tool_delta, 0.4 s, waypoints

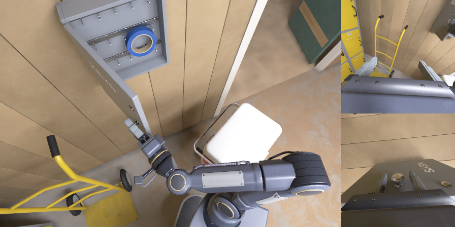R -146 625 229, -68 0 74, 0 -100 0, 58. L -105 712 -339, -61 36 71, 70 -18 69, 110. Camera 1970, -3 92 40, 100 4 0

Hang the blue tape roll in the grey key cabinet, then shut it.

R500501503500500500460
